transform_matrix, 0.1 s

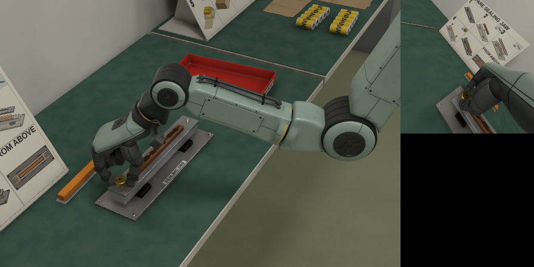R 541 403 924, 0 0 -100, 78 63 0, 11, tips 20 35 149, 21 76 150, 8 54 76, -13 52 67. Camera -263 871 1737, 60 -52 -61, -68 -74 -4
matrix: -0.629 0.777 0.002 0.541 0.777 0.629 -0.002 0.403 -0.003 0.000 -1.000 0.924; gripper: 0.011; thumb: 0.020 0.035 0.149; index: 0.021 0.076 0.150; middle: 0.008 0.054 0.076; ring: -0.013 0.052 0.067

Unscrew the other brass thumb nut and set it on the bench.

matrix: -0.707 0.707 -0.001 0.542 0.707 0.707 0.000 0.402 0.001 0.000 -1.000 0.924; gripper: 0.000; thumb: 0.020 0.046 0.146; index: 0.023 0.065 0.147; middle: 0.008 0.053 0.077
